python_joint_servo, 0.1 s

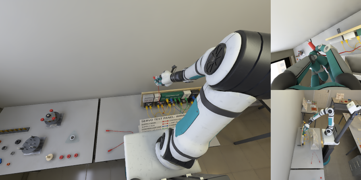R joints 28 6 135 -109 -45 -89, 515 -53 1282, 54 47 -70, -81 8 -58, 16, tips 0 32 88, 11 -4 145, -8 -8 125, -5 -1 140, 18 4 102. Torso joints 937. Base. Camera 14 176 1875, 59 -9 -80, -14 -99 0
arm.servo_j([0.494, 0.113, 2.357, -1.902, -0.787, -1.555])
arm.gripper.move(0.016)
arm.move_thumb(0.000, 0.032, 0.088)
arm.move_index(0.011, -0.004, 0.145)
arm.move_middle(-0.008, -0.008, 0.125)
arm.move_ring(-0.005, -0.001, 0.140)
arm.move_little(0.018, 0.004, 0.102)
torso.move(0.937)
base.move(0.000, 0.000, 0.000)

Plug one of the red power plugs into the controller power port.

arm.servo_j([0.580, 0.109, 2.340, -1.919, -0.823, -1.541])
arm.gripper.move(0.027)
arm.move_thumb(0.000, 0.028, 0.100)
arm.move_index(-0.007, 0.003, 0.132)
arm.move_middle(-0.013, -0.018, 0.110)
arm.move_ring(0.012, -0.009, 0.126)
arm.move_little(0.020, 0.006, 0.093)
